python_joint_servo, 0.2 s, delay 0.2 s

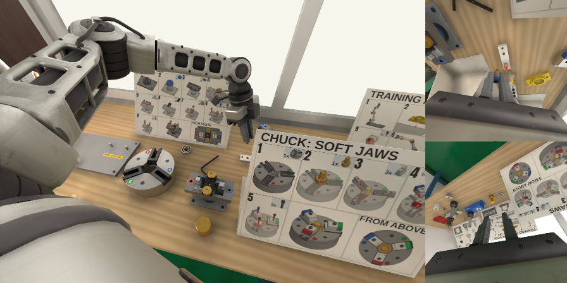R joints 108 117 -69 137 100 -89 21, 280 -411 331, 57 0 -82, 0 100 0, 26. L joints 98 35 -110 85 116 -64 -60, 494 116 138, -6 -33 -94, 98 -20 1, 13. Torso joints 474. Base. Head 29 46. Camera 111 39 499, 61 34 -72, 48 -88 0
right.servo_j([1.886, 2.047, -1.199, 2.390, 1.744, -1.553, 0.369])
right.gripper.move(0.026)
left.servo_j([1.704, 0.613, -1.918, 1.477, 2.016, -1.120, -1.054])
left.gripper.move(0.013)
torso.move(0.474)
base.move(0.000, 0.000, 0.000)
head.move(0.501, 0.798)

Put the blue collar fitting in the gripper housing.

right.servo_j([1.885, 2.047, -1.199, 2.388, 1.744, -1.553, 0.367])
left.servo_j([1.855, 0.894, -2.032, 1.966, 1.852, -0.991, -0.608])
left.gripper.move(0.000)
